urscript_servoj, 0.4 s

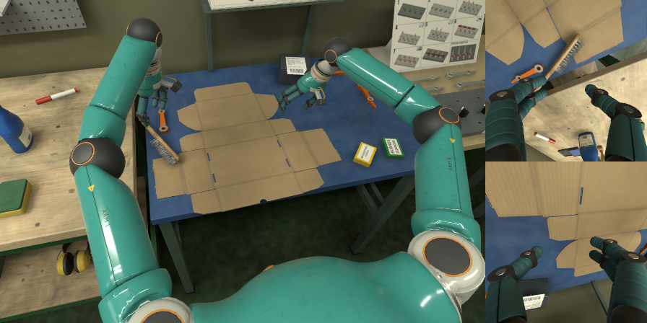R joints 107 61 -66 69 97 -79 -61, 677 -215 959, 25 25 -94, -9 97 23, 72, tips 0 -45 146, 12 44 147, -12 44 147. L joints 116 44 -57 49 75 -110 -2, 664 223 1025, 7 12 -99, -87 49 0, 59, tips 0 38 146, 12 -38 146, -12 -38 147. Torso joints 400. Base. Camera -13 146 1608, 60 -17 -78, -24 -97 3
servoj([1.8676, 1.0664, -1.1472, 1.2023, 1.6869, -1.3705, -1.0697]) # right
rq_move(108) # right
set_thumb([0.000, -0.045, 0.146]) # right
set_index([0.012, 0.044, 0.147]) # right
set_middle([-0.012, 0.044, 0.147]) # right
servoj([2.0332, 0.7762, -1.0001, 0.8545, 1.3064, -1.9156, -0.0321]) # left
rq_move(136) # left
set_thumb([0.000, 0.038, 0.146]) # left
set_index([0.012, -0.038, 0.146]) # left
set_middle([-0.012, -0.038, 0.147]) # left
set_torso([0.400])
set_base([0.000, 0.000, 0.0000])

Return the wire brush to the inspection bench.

servoj([1.8661, 1.0726, -1.1459, 1.2095, 1.6883, -1.3706, -1.0685]) # right
rq_move(109) # right
set_index([0.012, 0.045, 0.147]) # right
set_middle([-0.012, 0.045, 0.147]) # right
servoj([2.0337, 0.7770, -0.9988, 0.8615, 1.3078, -1.9189, -0.0263]) # left
rq_move(135) # left
set_thumb([0.000, 0.039, 0.146]) # left
set_base([0.061, 0.057, -0.0023])
